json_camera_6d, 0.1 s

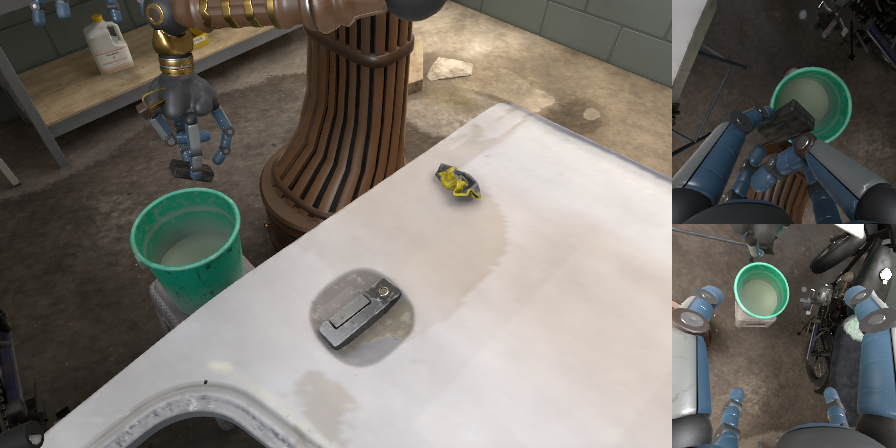R -487 -421 995, 7 94 34, -100 6 4, 195, tips 0 -110 179, 109 0 179, 0 109 179, -109 0 179. L -290 -126 998, -3 83 55, -89 23 -40, 0, tips 0 -35 122, 31 0 186, 0 -52 179, -30 0 186. Camera 1599, -4 -66 -75
{"right": {"position": [-0.487, -0.421, 0.995], "rotation": [-0.018, 0.340, -0.940, -0.998, 0.058, 0.040], "gripper": 0.195, "thumb": [0.000, -0.110, 0.179], "index": [0.109, 0.000, 0.179], "middle": [0.000, 0.109, 0.179], "ring": [-0.109, 0.000, 0.179]}, "left": {"position": [-0.290, -0.126, 0.998], "rotation": [0.458, 0.504, -0.732, -0.888, 0.233, -0.396], "gripper": 0.000, "thumb": [0.000, -0.035, 0.122], "index": [0.031, 0.000, 0.186], "middle": [0.000, -0.052, 0.179], "ring": [-0.030, 0.000, 0.186]}}

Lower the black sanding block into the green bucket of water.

{"right": {"position": [-0.487, -0.420, 0.995], "rotation": [-0.018, 0.339, -0.941, -0.997, 0.058, 0.040], "gripper": 0.195, "thumb": [0.000, -0.110, 0.179], "index": [0.109, 0.000, 0.179], "middle": [0.000, 0.109, 0.179], "ring": [-0.109, 0.000, 0.179]}, "left": {"position": [-0.339, -0.122, 1.015], "rotation": [0.459, 0.490, -0.741, -0.886, 0.185, -0.425], "gripper": 0.000, "thumb": [0.000, -0.035, 0.122], "index": [0.023, 0.000, 0.184], "middle": [0.000, -0.053, 0.180], "ring": [-0.022, 0.000, 0.184]}}
